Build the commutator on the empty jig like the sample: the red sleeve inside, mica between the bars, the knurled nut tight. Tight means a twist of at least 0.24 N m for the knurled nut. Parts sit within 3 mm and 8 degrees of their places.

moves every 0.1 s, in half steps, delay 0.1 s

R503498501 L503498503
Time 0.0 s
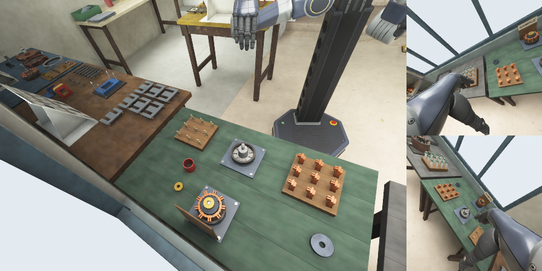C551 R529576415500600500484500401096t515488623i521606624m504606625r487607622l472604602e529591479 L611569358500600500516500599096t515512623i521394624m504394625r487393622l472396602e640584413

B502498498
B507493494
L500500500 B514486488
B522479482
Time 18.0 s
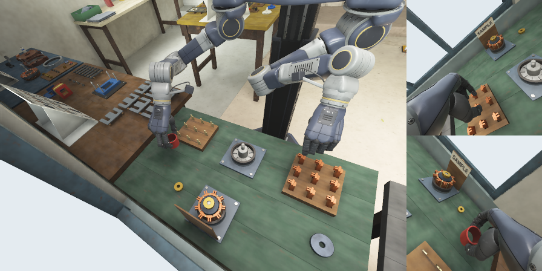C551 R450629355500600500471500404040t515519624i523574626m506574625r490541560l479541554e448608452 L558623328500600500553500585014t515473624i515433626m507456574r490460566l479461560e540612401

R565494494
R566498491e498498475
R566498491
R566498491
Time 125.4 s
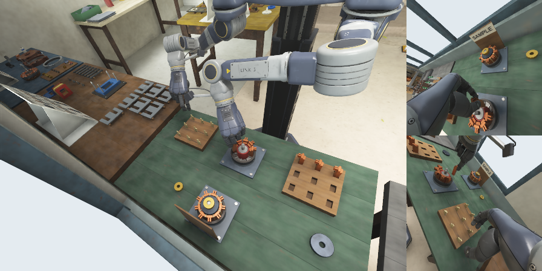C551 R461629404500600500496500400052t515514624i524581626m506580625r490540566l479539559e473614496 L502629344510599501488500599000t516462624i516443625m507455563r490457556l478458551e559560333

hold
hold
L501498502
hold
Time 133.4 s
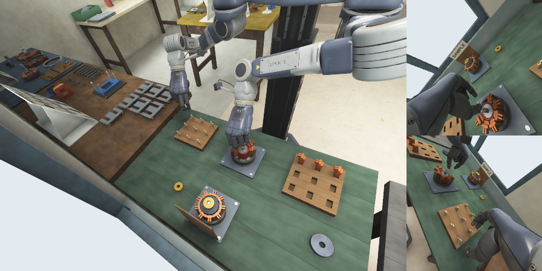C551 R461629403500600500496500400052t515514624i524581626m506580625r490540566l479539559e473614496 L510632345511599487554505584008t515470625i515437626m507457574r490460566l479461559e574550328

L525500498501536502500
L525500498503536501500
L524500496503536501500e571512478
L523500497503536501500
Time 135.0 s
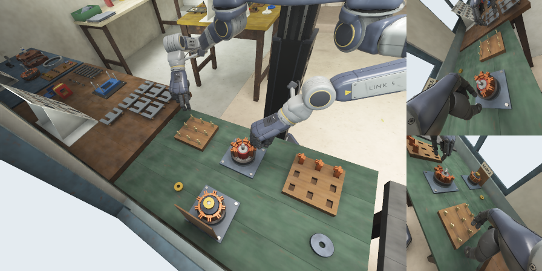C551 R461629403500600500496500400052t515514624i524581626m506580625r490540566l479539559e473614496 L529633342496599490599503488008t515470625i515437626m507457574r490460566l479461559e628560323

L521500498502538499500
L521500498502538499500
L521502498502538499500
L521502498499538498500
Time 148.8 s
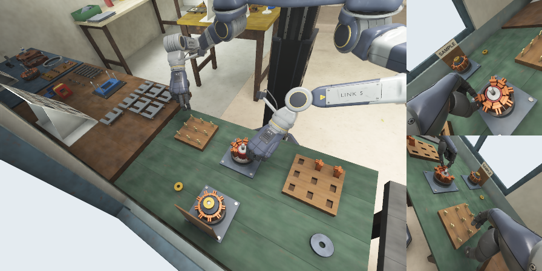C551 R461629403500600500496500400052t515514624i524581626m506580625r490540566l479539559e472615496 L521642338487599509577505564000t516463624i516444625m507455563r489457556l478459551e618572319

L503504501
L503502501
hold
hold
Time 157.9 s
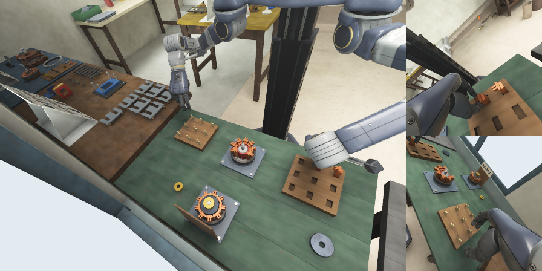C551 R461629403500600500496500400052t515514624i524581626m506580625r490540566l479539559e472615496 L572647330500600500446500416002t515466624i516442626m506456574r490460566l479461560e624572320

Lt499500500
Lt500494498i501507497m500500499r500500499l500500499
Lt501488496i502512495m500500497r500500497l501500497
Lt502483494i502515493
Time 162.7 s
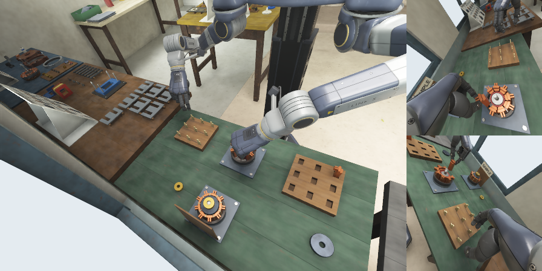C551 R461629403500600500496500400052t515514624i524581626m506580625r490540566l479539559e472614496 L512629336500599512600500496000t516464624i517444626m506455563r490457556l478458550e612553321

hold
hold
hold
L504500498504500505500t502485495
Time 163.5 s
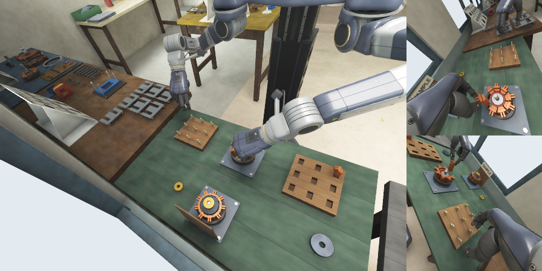C551 R461629403500600500496500400052t515514624i524581626m506580625r490540566l479539559e473614496 L513631335496599516600504497000t516464624i517445626m506455563r490457556l478458550e614558320

L501518502
L503520501
L503518501501500502500
L502516499
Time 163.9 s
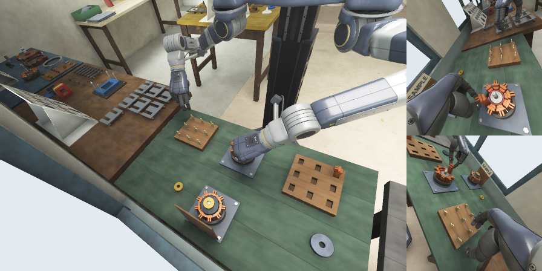C551 R461629403500600500496500400052t515514624i524581626m506580625r490540566l479539559e473614496 L513636335496599516600504497000t516464624i517445626m506455563r490457556l478458550e614560319

L502512499
L503506501
hold
hold
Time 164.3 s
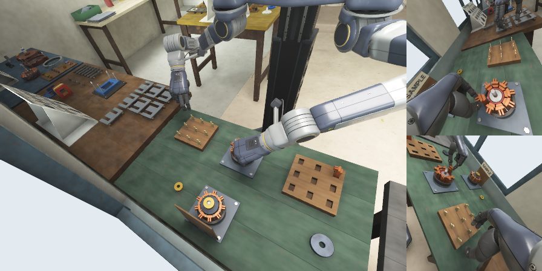C551 R461629403500600500496500400052t515514624i524581626m506580625r490540566l479539559e473614496 L513638335496599516600505497000t516464624i517445626m506455563r490457556l478458550e614563319

hold
L501500502
L501504502
L502506504
L503508503500502500500
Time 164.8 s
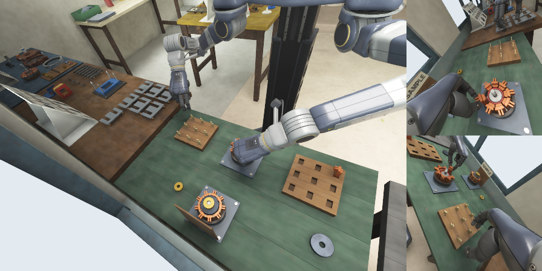C551 R461629403500600500496500400052t515514624i524581626m506580625r490540566l479539559e473614496 L513639335496599516600505497000t516464624i517445626m506455563r490457556l478458550e614563319

L503508503e496502500
L503508501
L500506500
hold
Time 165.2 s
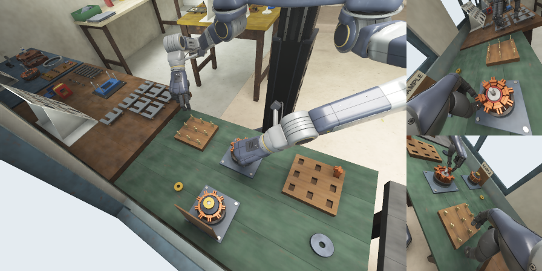C551 R461629403500600500496500400052t515514624i524581626m506581625r490540566l479539559e472615496 L513641335496599516600505496000t516464624i517445626m506455563r490457556l478458550e613564319

L503500501
hold
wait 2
L503500501
L503504501502500499500
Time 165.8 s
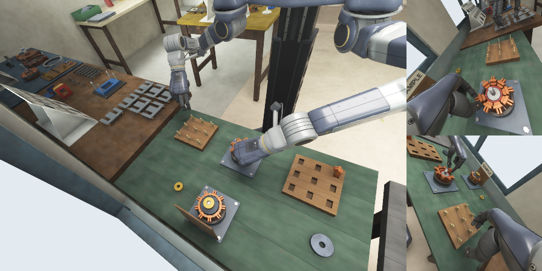C551 R461629403500600500496500400052t515514624i524581626m506580625r490540566l479539559e472615496 L513641335496599516600505496000t516464624i517445626m506455563r490457556l478458550e613564319

L502506499
L502508499501498502500
Lt501485494
L503500503500500500500
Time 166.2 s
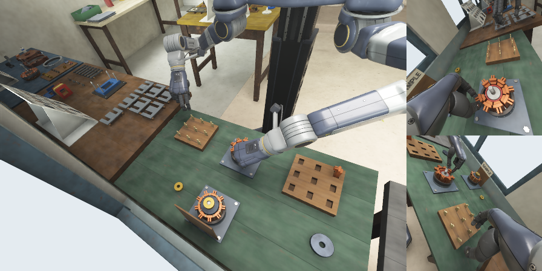C551 R461629403500600500496500400052t515514624i524581626m506580625r490540566l479539559e472615496 L513643335496598517600505497000t516464624i517445626m506455563r490457556l478458550e613566318

L503498501
hold
hold
L503500501t501486496i502515494
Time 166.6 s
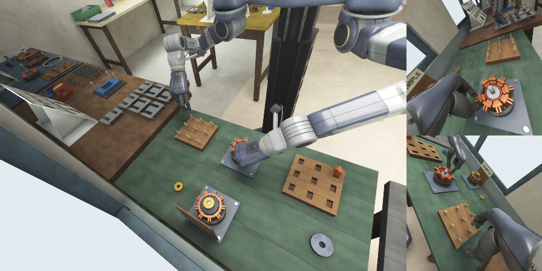C551 R461629403500600500496500400052t515514624i524581626m506581625r490540566l479539559e472615496 L513643335496598517600505497000t516464624i517445626m506455563r490457556l478458550e613566318

Lt501494499i501507498
Lt500501500i500499500
Lt500502500i500498500
Lt500503500i500497500
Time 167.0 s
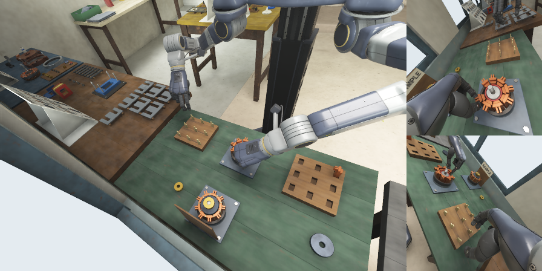C551 R461629403500600500496500400052t515514624i524581626m506580625r490540566l479539559e472615496 L513643335496598517600505497001t516465624i516444626m506455563r490457556l478458550e613566318

Lt500503500i500497500
hold
Lt500499500i499497500m500500502r500501501l500501501
Lt500499500r500500503l501503503
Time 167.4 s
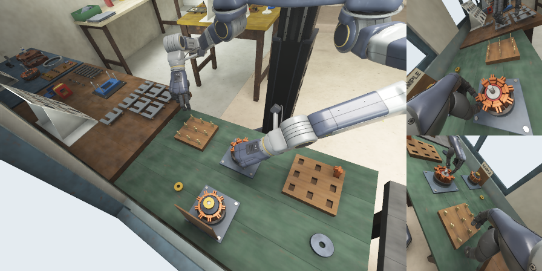C551 R461629403500600500496500400052t515514624i524581626m506580625r490540566l479539559e472615496 L513643335496598517600505497006t515468624i516440626m506455563r490457556l478458550e613566318

L501498502m500501507r500501504l500501504
Lm500503506l500501503
L502496499i500500499m500501506r500503504l500500505
L502494499m500500505r500502504
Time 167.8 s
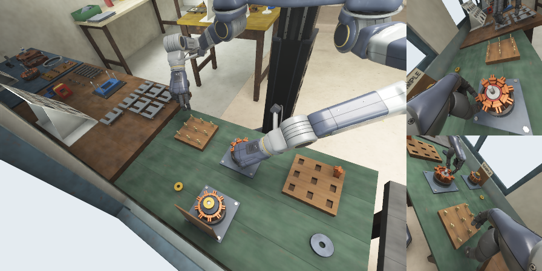C551 R461629403500600500496500400052t515514624i524581626m506580625r490540566l479539559e472615496 L513643335496598517600505497005t515467624i516438626m506457569r490458560l478460554e613566318

L502494499r500502503l501500504
Lr500500502
Lm500500501r500500502
hold
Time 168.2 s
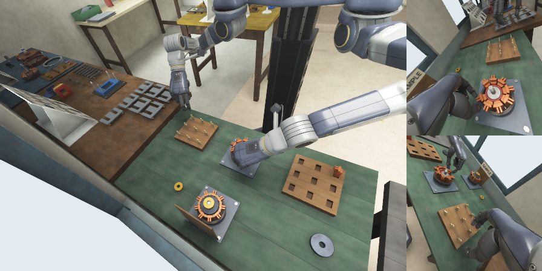C551 R461629403500600500496500400052t515514624i524581626m506580625r490540566l479539559e472615496 L513643334496598517600505497005t515467624i516438625m506457574r490460565l479461559e613566319

Lt499503500i499498500r500499501
L501488502500502500500
L503472501500504500500t500502500
L503462501500514500500
L502462504500526500500
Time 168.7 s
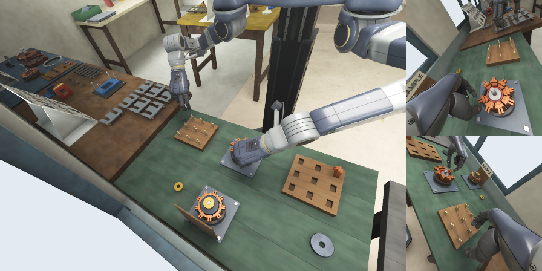C551 R461629403500600500496500400052t515514624i524581626m506580625r490540566l479539559e472615496 L513639334496599517600505494009t515470624i515437625m506457574r490460566l479461559e614565319

L511472500500534500500e501526497
L522482495498536501500
L533490495498536501500
L543496493498536501500
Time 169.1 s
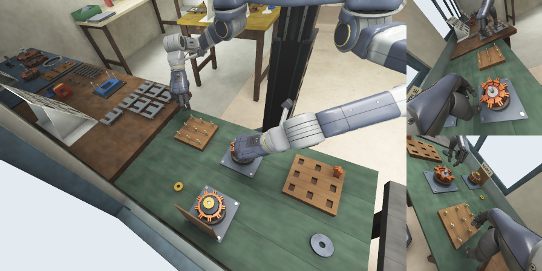C551 R461629403500600500496500400052t515514624i524581626m506580625r490540566l479539559e473614496 L516633334500599516595505469009t515470624i515436625m506457574r490460566l479461559e615570318

L547500493497536499500
L548502495496536500500e509510501
L548502495496536502500
L548502495498536501500
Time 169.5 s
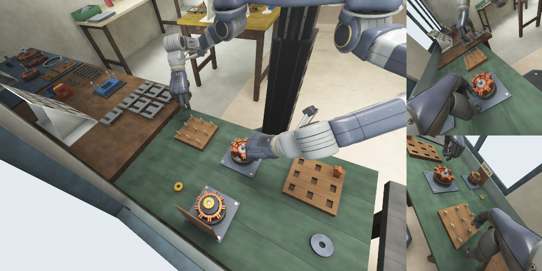C551 R461629403500600500496500400052t515514624i524581626m506580625r490540566l479539559e472615496 L526634332504599513582504444009t515470624i515436625m506457574r490460566l479461559e619575319

L547502493498536501500
L547502493496536502500e504498500
L547500493496536502500
L549498492497536499500
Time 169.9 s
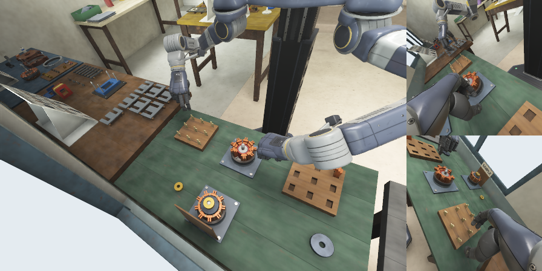C551 R461629403500600500496500400052t515514624i524581626m506580625r490540566l479539559e472615496 L537634330506599510564504423009t515470624i515436625m506457574r490460566l479461559e622577320

L549498492498536501500
L547500493496536502500
L545500494496536502500e503494501
L545502494499536503500
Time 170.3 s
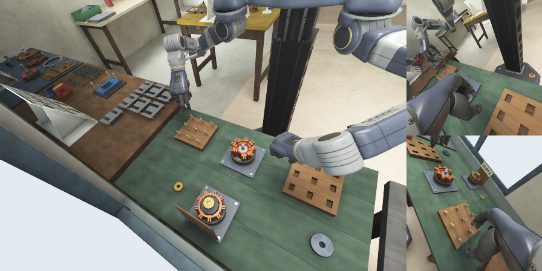C551 R461629403500600500496500400052t515514624i524581626m506581625r490540566l479539559e472615496 L547634328506600505540502408009t515470624i515436625m506457574r490460566l479461559e623577320

L545502494499536503500
L548502495498536501500
L548502495498536501500e510492502
L550502494499536503500
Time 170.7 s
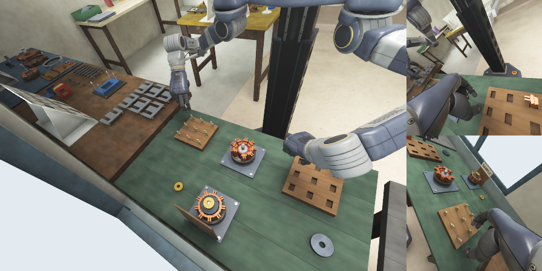C551 R461629403500600500496500400052t515514624i524581626m506580625r490540566l479539559e472615496 L557634327506600503513502401009t515470624i515436625m506457574r490460566l479461559e625577321

L550500494499536503500
L549498492499536503500e512490503
L547500493499536503500e510472504
L546502496499536503500e509454505
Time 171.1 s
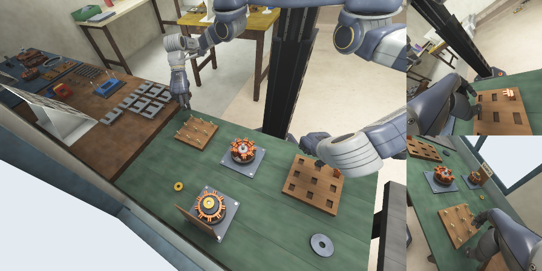C551 R461629403500600500496500400052t515514624i524581626m506580625r490540566l479539559e472615496 L568635325503600501485501401009t515470624i515436625m506457574r490460566l479461559e628575322

L548502495499534503500e507450506
L547500493501534502500
L545508494501534502500e511488506
L544520492502534504500
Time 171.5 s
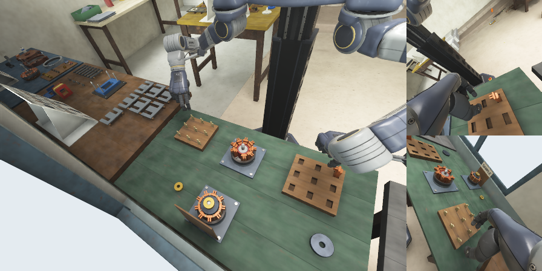C551 R461629403500600500496500400052t515514624i524581626m506580625r490540566l479539559e472615496 L578635323501600500459500409009t515470624i515436625m506457574r490460566l479461559e631567323

L531528496501524502500
L515534500
L504526500
hold
